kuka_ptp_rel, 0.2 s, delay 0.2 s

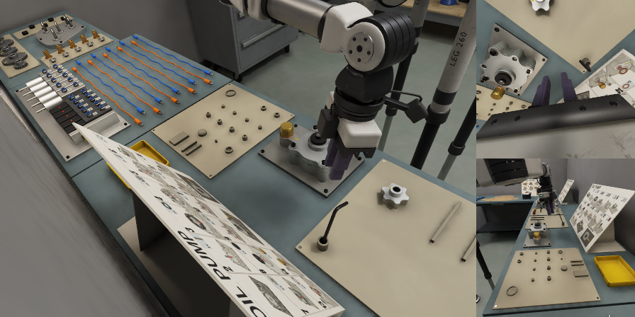R joints 20 100 -87 113 -88 92 -59, 632 263 111, 15 -6 -99, 46 89 2, 22. Torso joints 576. Base. Camera 923 521 527, -28 -65 -71, -85 51 -13

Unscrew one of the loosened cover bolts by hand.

PTP_REL {A1 1.48, A2 -0.40, A3 0.07, A4 0.85, A5 1.39, A6 -0.24, A7 6.87}
